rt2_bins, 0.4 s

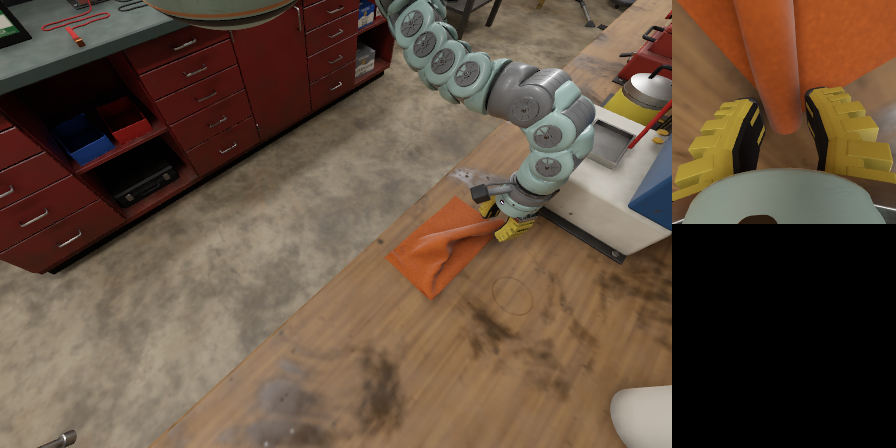R 525 -319 36, 0 0 -100, -27 96 0, 33. Camera 202 -629 522, -1 52 -85, 100 2 0

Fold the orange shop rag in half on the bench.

0 128 128 128 128 128 128 255
